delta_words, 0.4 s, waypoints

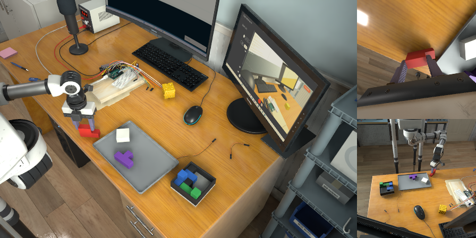R -355 860 770, -1 100 0, 100 1 -7, 50. Base. Camera 1661, 1 73 69, 100 -2 0

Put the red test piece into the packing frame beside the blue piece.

R up 4 close 13
